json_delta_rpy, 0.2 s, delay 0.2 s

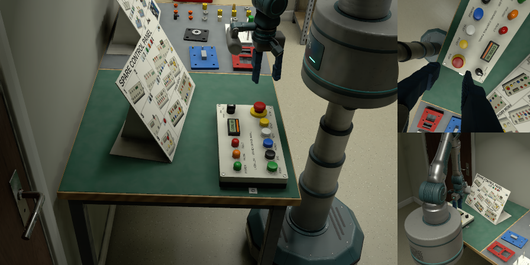R 365 109 183, 1 0 -100, 100 8 1, 49. Base. Camera 691 1227 911, -10 -76 -64, -99 10 4

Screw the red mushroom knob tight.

{}
